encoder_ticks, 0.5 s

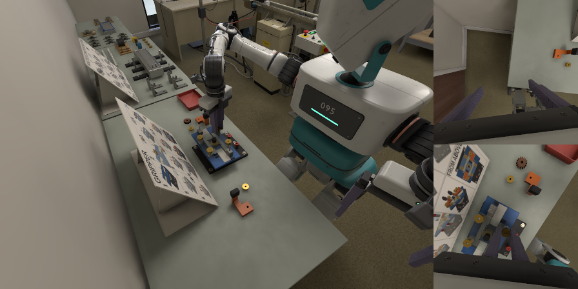R joints 125 59 -109 116 110 -92 126, 388 -266 95, 0 0 -100, -95 -31 0, 23. L joints 136 62 -100 112 -58 110 -113, 346 293 207, 0 0 -100, 23 -97 0, 128. Torso joints 264. Base. Camera 684 266 651, -32 -60 -73, -85 52 -5
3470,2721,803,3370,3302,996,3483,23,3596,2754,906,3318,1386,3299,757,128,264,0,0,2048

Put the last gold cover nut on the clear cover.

3476,2722,796,3370,3304,1001,3730,38,3596,2754,906,3318,1386,3299,757,128,264,0,0,2048
